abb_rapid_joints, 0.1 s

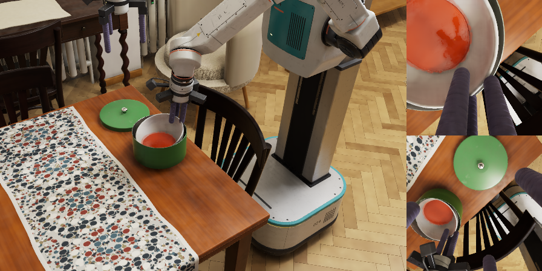R joints 145 -3 11 67 24 -93 39, 695 -146 304, 0 0 -100, 0 -100 0, 116. L joints 140 -1 20 94 9 -51 4, 620 45 101, 0 -17 -99, -49 -86 14, 20. Torso joints 630. Camera 1237 976 937, -48 -61 -63, -81 59 4
T_ROB_R: MoveAbsJ [144.9,-2.7,10.6,67.3,23.6,-92.7,38.7], vmax, fine, tool0;
T_ROB_R: g_MoveTo 116.0;
T_ROB_L: MoveAbsJ [139.6,-1.2,20.4,94.0,8.9,-51.3,3.6], vmax, fine, tool0;
T_ROB_L: g_MoveTo 20.2;
Set_torso [630.0];

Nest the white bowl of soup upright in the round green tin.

T_ROB_L: MoveAbsJ [139.9,-1.0,20.5,93.2,9.3,-52.8,4.0], vmax, fine, tool0;
T_ROB_L: g_MoveTo 20.1;
